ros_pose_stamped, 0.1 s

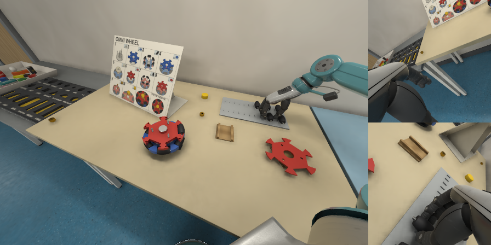R 435 -540 24, -9 -10 -99, 65 74 -14, 21, tips 15 28 125, 24 63 126, 7 64 126. L 314 440 173, 0 0 -100, -99 17 0, 96, tips 15 13 123, 24 -101 126, 6 -106 125. Base. Head -23 44. Camera 203 -31 382, 66 -27 -70, -38 -92 0
right_pose: {position: {x: 0.4347, y: -0.5398, z: 0.0240}, orientation: {x: -0.353, y: -0.933, z: 0.065, w: 0.025}}
right_gripper: {position: 0.0206}
right_thumb: {thumb_x: 0.0154, thumb_y: 0.0281, thumb_z: 0.1247}
right_index: {index_x: 0.0244, index_y: 0.0634, index_z: 0.1260}
right_middle: {middle_x: 0.0066, middle_y: 0.0641, middle_z: 0.1261}
left_pose: {position: {x: 0.3136, y: 0.4400, z: 0.1730}, orientation: {x: 0.644, y: -0.765, z: -0.001, w: 0.001}}
left_gripper: {position: 0.0960}
left_thumb: {thumb_x: 0.0153, thumb_y: 0.0127, thumb_z: 0.1228}
left_index: {index_x: 0.0235, index_y: -0.1014, index_z: 0.1257}
left_middle: {middle_x: 0.0061, middle_y: -0.1063, middle_z: 0.1252}
base: {forward: 0.0000, left: 0.0000, turn_left: 0.000}
head: {pan: -0.393, tilt: 0.773}

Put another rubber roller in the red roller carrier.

right_pose: {position: {x: 0.4346, y: -0.5400, z: 0.0244}, orientation: {x: -0.353, y: -0.933, z: 0.065, w: 0.025}}
right_gripper: {position: 0.0056}
right_thumb: {thumb_x: 0.0154, thumb_y: 0.0319, thumb_z: 0.1231}
right_index: {index_x: 0.0233, index_y: 0.0634, index_z: 0.1252}
right_middle: {middle_x: 0.0065, middle_y: 0.0622, middle_z: 0.1250}
left_pose: {position: {x: 0.3135, y: 0.4398, z: 0.1731}, orientation: {x: 0.644, y: -0.765, z: -0.001, w: 0.001}}
left_thumb: {thumb_x: 0.0153, thumb_y: 0.0128, thumb_z: 0.1231}
left_index: {index_x: 0.0238, index_y: -0.1055, index_z: 0.1241}
left_middle: {middle_x: 0.0060, middle_y: -0.1059, middle_z: 0.1251}
base: {forward: -0.0003, left: -0.0001, turn_left: -0.001}
head: {pan: -0.391, tilt: 0.773}
